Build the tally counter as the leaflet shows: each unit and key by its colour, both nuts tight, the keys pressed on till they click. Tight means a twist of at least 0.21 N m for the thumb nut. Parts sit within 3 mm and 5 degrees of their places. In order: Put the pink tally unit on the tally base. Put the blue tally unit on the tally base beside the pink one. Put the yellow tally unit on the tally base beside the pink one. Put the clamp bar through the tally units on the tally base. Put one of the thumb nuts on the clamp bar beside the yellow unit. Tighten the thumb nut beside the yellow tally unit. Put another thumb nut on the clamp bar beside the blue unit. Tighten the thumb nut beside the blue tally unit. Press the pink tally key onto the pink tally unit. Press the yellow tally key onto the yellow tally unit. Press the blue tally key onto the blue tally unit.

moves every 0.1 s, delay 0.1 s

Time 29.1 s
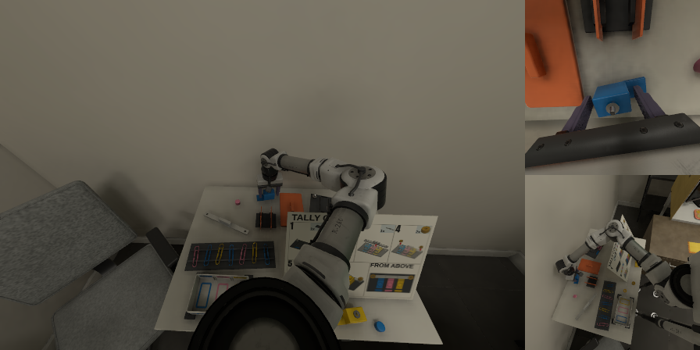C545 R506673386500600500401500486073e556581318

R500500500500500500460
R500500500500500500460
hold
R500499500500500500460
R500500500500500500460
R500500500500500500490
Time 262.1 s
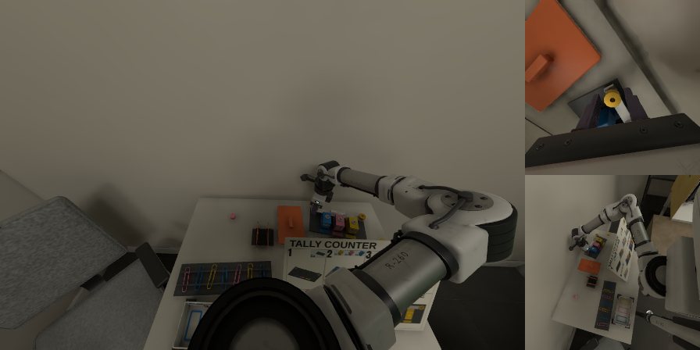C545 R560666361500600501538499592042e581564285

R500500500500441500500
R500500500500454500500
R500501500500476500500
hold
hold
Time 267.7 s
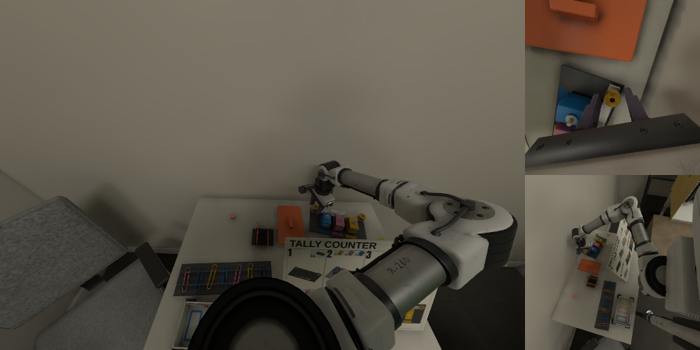C544 R561665362499600501466499594042e584566285

R500501500500500500495
hold
R500500500500500500495
hold
R500500500500500500495
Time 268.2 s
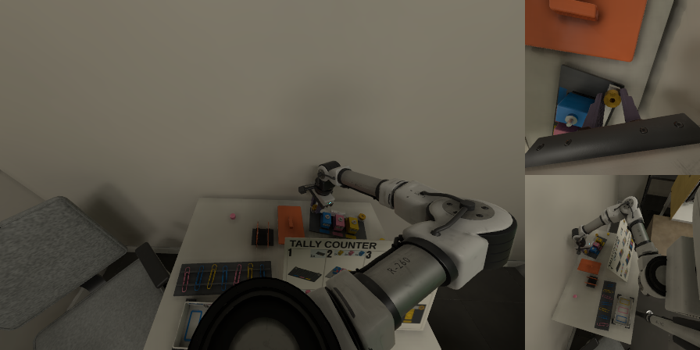C545 R560667361499600501466499594028e583567283

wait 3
R500500500500500500495
hold
hold
R500500500500509500500
R500500500500524500500
R500500500500535500500
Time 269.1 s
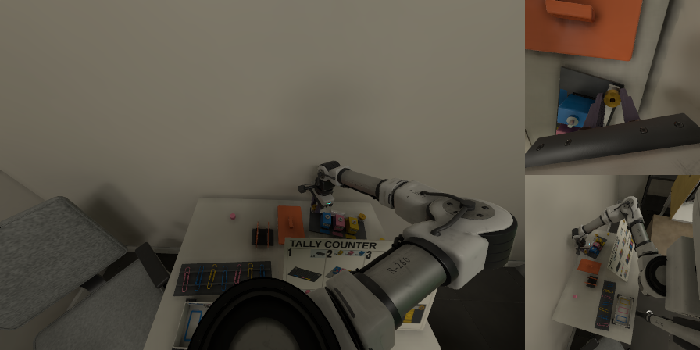C545 R560666361500600501475499597027e583567283

R500500500500538500500
R500500500500539500500
R500500500500539500500
R500500500500539500500
R500500500500537500500
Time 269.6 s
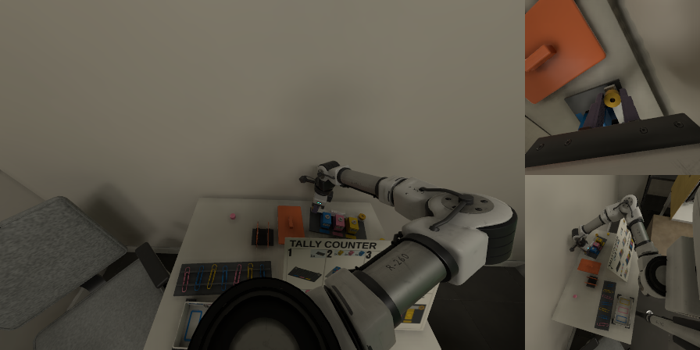C544 R561665362500600501542499591027e583564286

R500500500500524500500
hold
hold
hold
R500500500500500500515
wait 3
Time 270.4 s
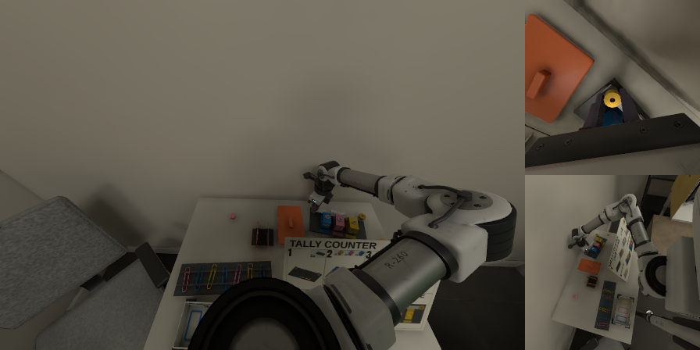C545 R560667361500600501566499575027e581563285

hold
hold
hold
hold
R500500500500488500500
R500500500500466500500
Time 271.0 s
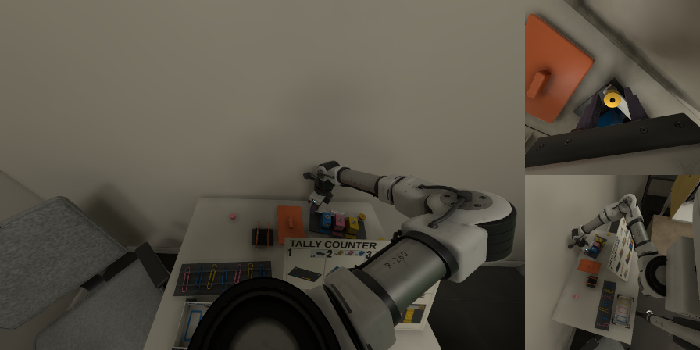C544 R561665362500600501564499577042e583562286

R500500500500450500500
R500500500500444500500
R500500500500443500500
R500500500500455500500
R500500500500477500500
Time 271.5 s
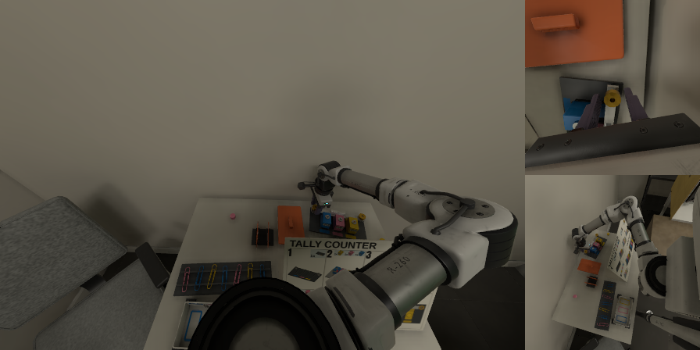C544 R561665362500600501481499598042e584565285

hold
hold
R500500500500500500500
hold
hold
R500500500500500500495
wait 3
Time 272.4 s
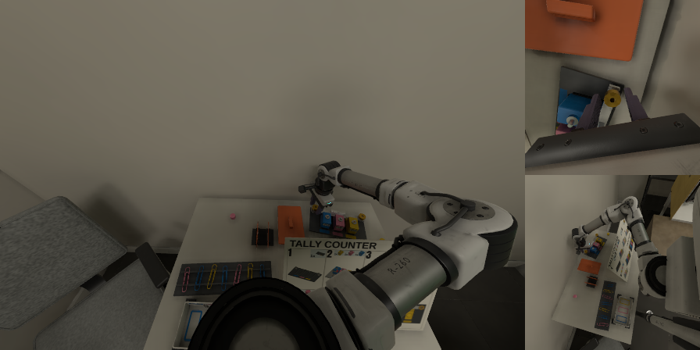C544 R561665362499600501469499595038e584566285

R500500500500500500495
hold
R500500500500500500495
hold
R500500500500500500495
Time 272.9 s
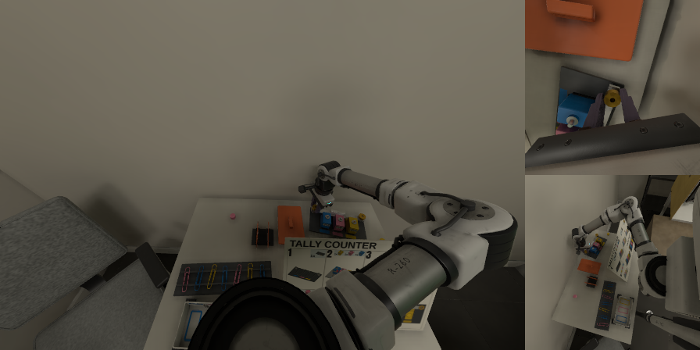C544 R561665362499600501469499595027e584566285

hold
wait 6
R500500500500508500500
R500500500500523500500
R500500500500534500500
R500500500500538500500
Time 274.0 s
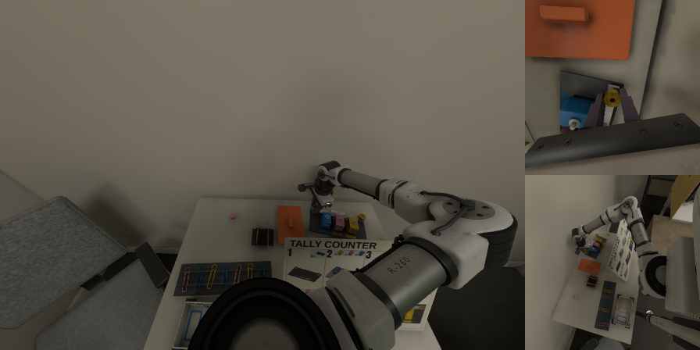C544 R561665362500600501483499599027e584566285

R500500500500538500500
R500500500500538500500
R500500500500538500500
R500500500500535500500
R500500500500522500500
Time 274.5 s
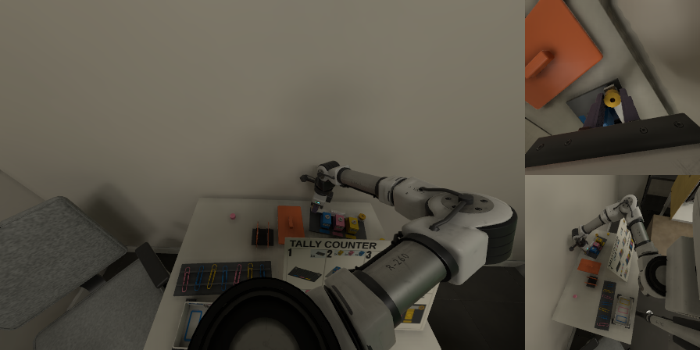C544 R561665362500600501549499587027e583563286

R500500500500509500500
hold
hold
R500500500500500500515
hold
hold
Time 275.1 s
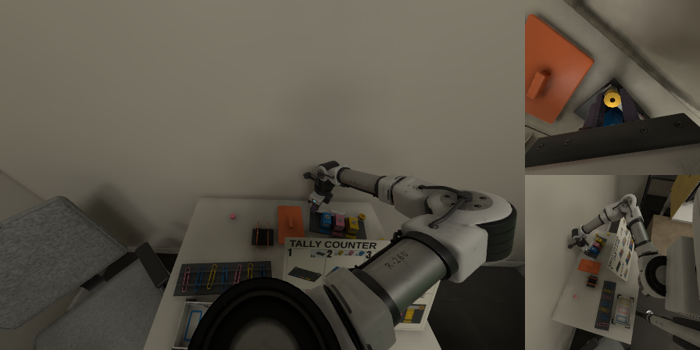C545 R560667361500600501566499575027e581564285

hold
hold
hold
hold
R500500500500487500500
R500500500500465500500
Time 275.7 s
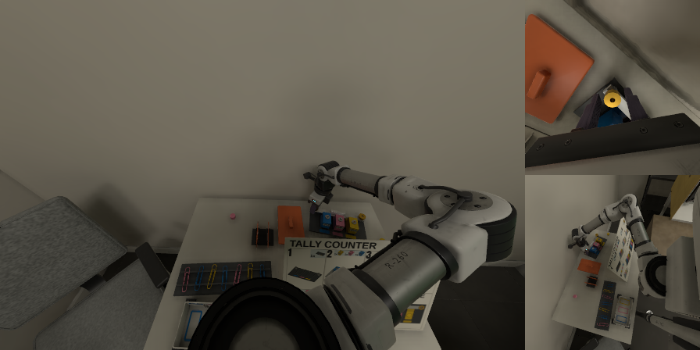C544 R561665362500600501565499576042e583563286

R500500500500448500500
R500500500500442500500
R500500500500441500500
R500500500500454500500
R500500500500476500500
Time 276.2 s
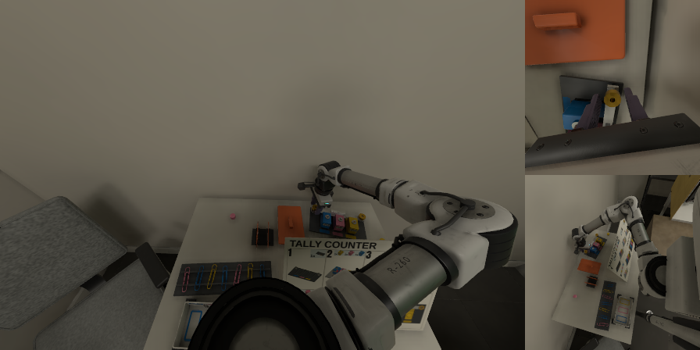C544 R561665362500600501478499598042e584566285

hold
hold
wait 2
R500500501500500500495
hold
hold
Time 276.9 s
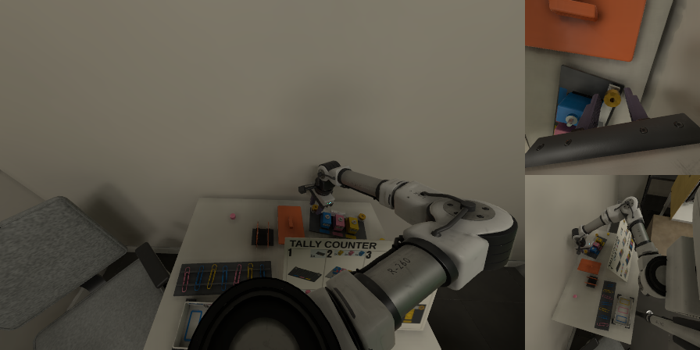C544 R561665363500600501466499594042e584566284

hold
R500500499500500500495
hold
R500500500500500500495
hold
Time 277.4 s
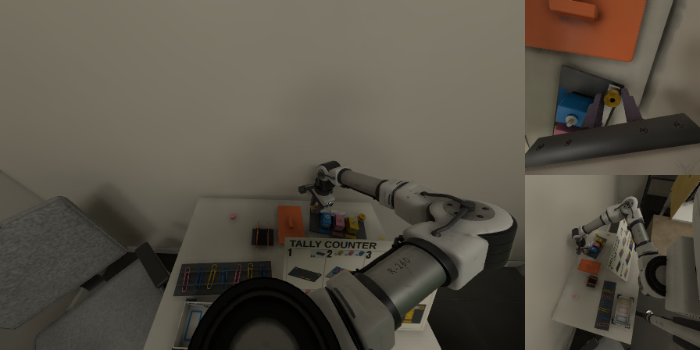C545 R560666361499600501467499594027e583567283

R500500501500500500495
hold
R500500500
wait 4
R500500500500509500500
R500500500500523500500
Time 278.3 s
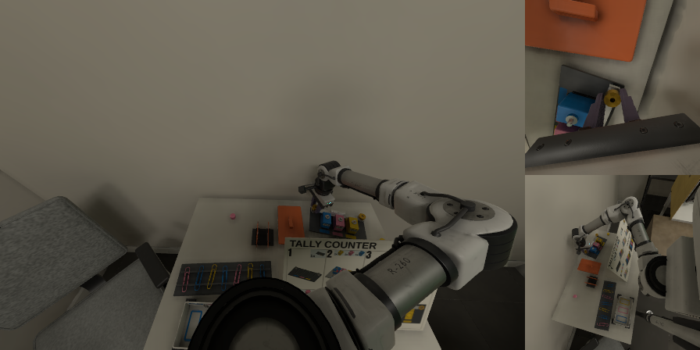C544 R561665362499600501467499594027e584566284

R500500500500534500500
R500500500500539500500
R500500500500540500500
R500500500500539500500
R500500500500539500500
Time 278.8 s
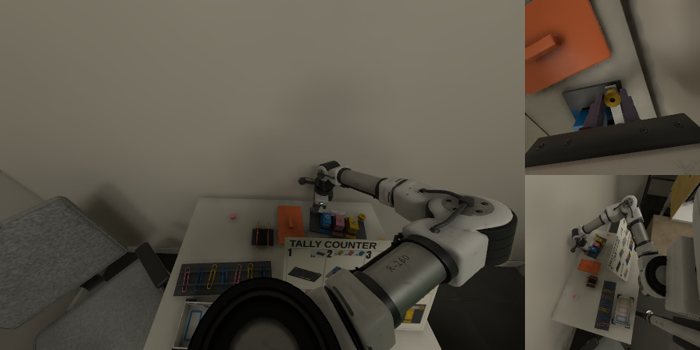C544 R561665362500600501529499596027e584564285

R500500500500537500500
R500500500500524500500
hold
hold
hold
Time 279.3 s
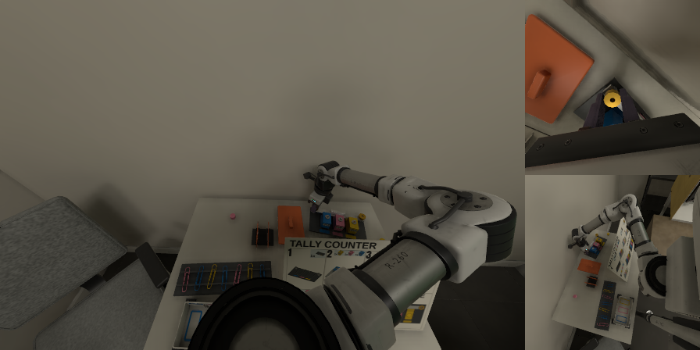C545 R560667361500600501566499575027e581564285

R500500500500500500515
hold
hold
hold
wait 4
R500500500500493500500
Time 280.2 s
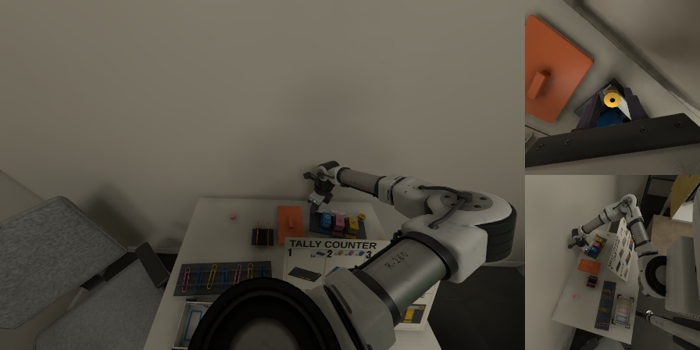C544 R561665362500600501566499575042e583563286

R501501499499484500500
R501501499499468500500
R500500500500454500500
R500500500500447500500
R500500500500446500500
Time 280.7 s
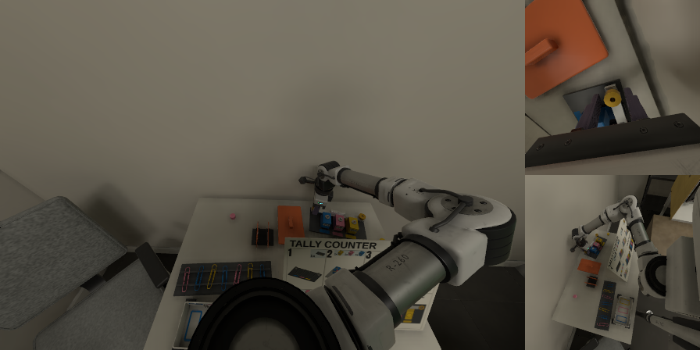C545 R560667361500600500520500598042e582565284

R500500500500445500500
R500500500500445500500
R500500500500445500500
R500500500500446500500
R500500500500446500500
